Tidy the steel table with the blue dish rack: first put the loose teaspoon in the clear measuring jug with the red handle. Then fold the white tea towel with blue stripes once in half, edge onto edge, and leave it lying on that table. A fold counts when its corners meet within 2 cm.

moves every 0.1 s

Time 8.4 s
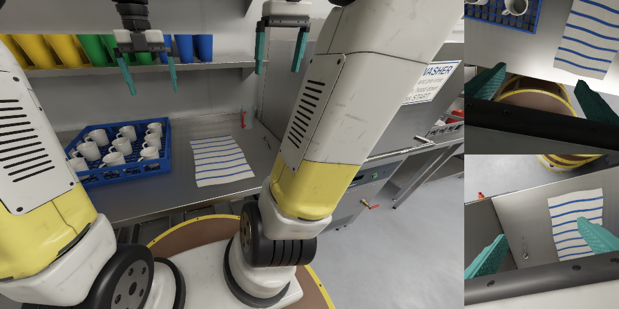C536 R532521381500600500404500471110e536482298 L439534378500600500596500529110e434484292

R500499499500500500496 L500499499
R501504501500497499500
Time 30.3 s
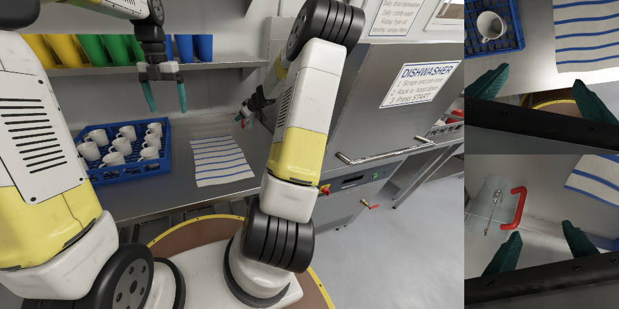C537 R511592463465565567434535433074e542499344 L443555387500600500599500487097e435486298

R493514467490478487500 L507541517500525500500
R493515467490478486508 L508542518500526500496
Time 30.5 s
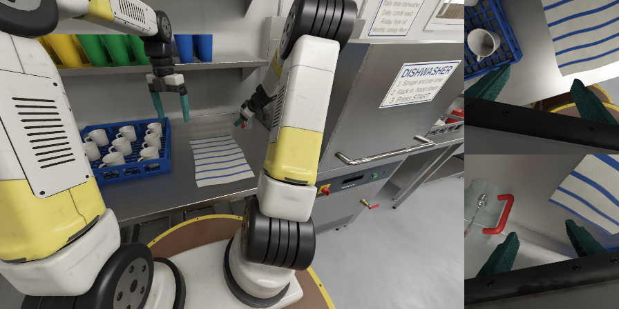C537 R509595456462573556450535421083e538497343 L445565392500600499595500468093e434488303

R493516468489478485500 L508543518501526499500
R495516470488479484504 L508543517501526499497
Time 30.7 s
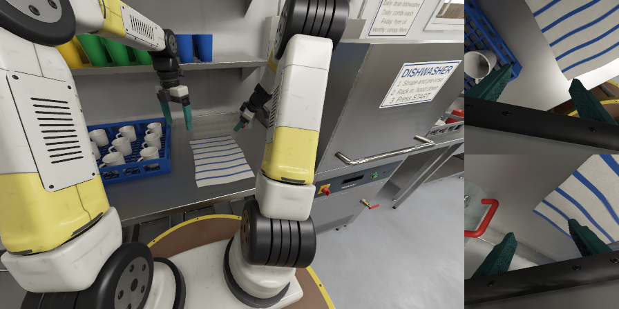C537 R507598449462582544468533411087e534497343 L447575396500600499586500450090e434490308

R496516471488480484500 L508543517501526500500
R496516472488481483500 L507543518501525500500
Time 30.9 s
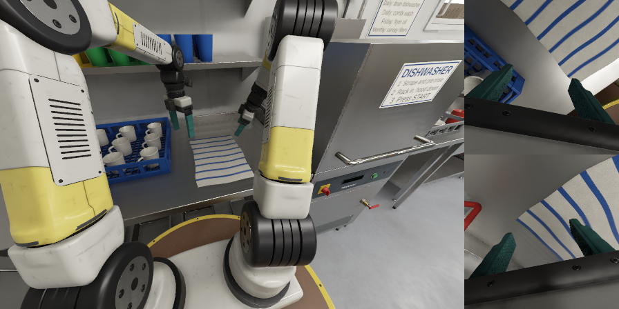C537 R506602443467589531486528405087e531497344 L449584400500600500575500433090e434493314

R497515473488481482500 L508543518500526500500
R497515474488482481500 L507543518500526500500
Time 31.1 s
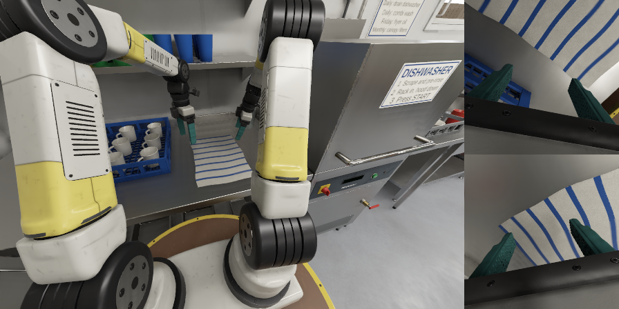C537 R506605437476595519503520402087e526498346 L451594404500600499560499420090e434497321

R498515476489483481500 L508542518501525500500
R498514478490484482503 L507538516501523500500
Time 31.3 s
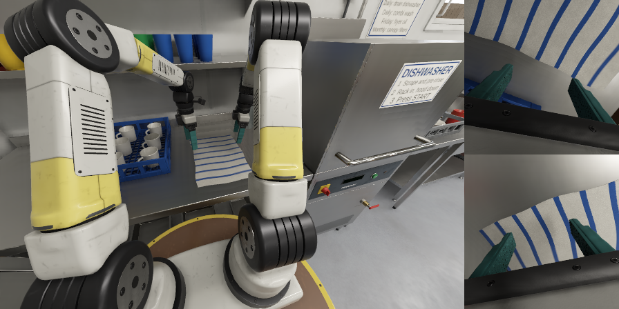C537 R506608432487599509518511402087e521499347 L452603408500600499543499410090e433501327

R499511482491487485500 L506530512501518500500
R499507488494491489500 L503521508501512500500
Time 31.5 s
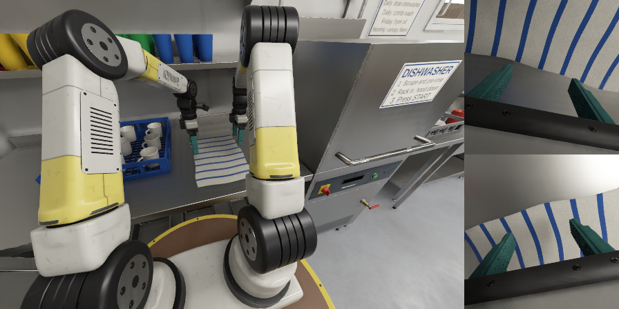C537 R505610429497600502527502404090e517500349 L453610411500600499532499405090e433505332

R500503494497496495500 L502510503501506500500
hold
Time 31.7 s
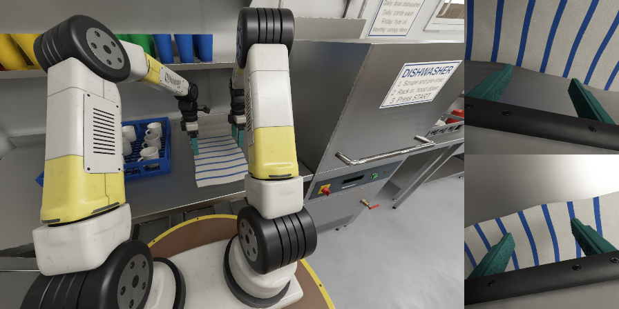C537 R506611428500600500529500404090e515501350 L454611411500600500529500404090e433507333

hold
hold
hold
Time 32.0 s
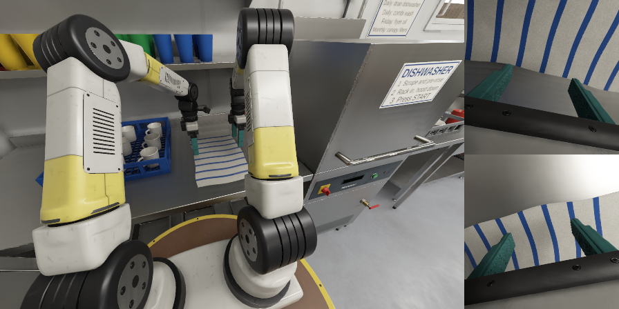C537 R506611428500600500529500404090e515501350 L454611411500600500529500404090e433507333

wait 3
R499500498 L499498498
hold
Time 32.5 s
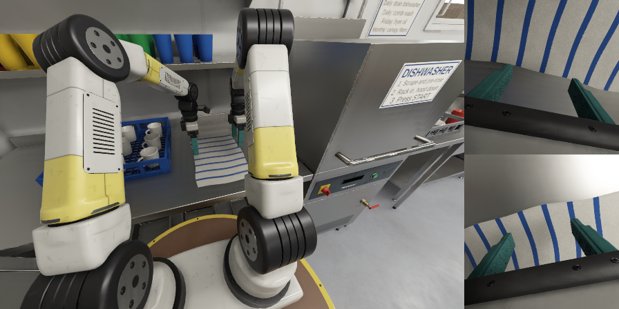C537 R505611428500600500529500404090e515501350 L454611411500600500529500404090e433507333

hold
hold
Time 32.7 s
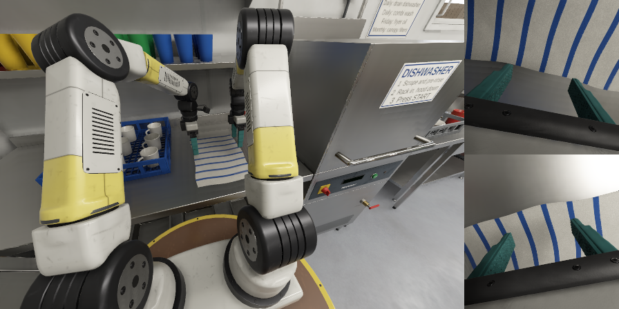C537 R505611428500600500529500404090e515501350 L453611411500600500529500404090e433506333

R502512500 L502512500
R504525502 L504525501
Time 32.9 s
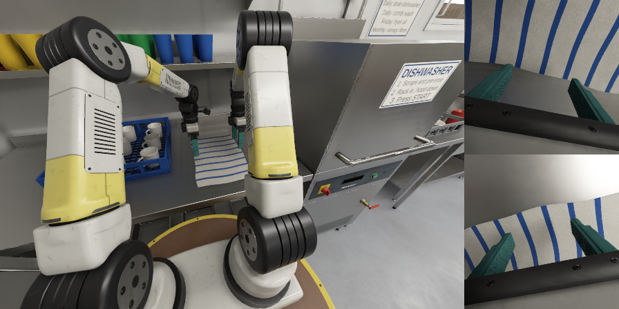C537 R506615428500600500529500404090e515501351 L454615412500600500529500404090e433507334

R504532502 L504532501
R504530501e494514516 L503530501
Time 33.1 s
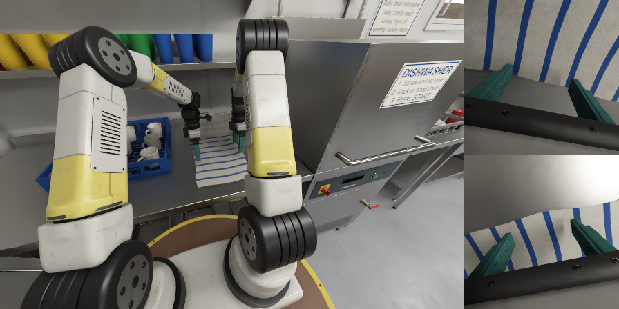C537 R507620429500600500529500404090e515504354 L455620412499600500529500404090e434510337

R502523500 L502523500
R501516499 L501516499
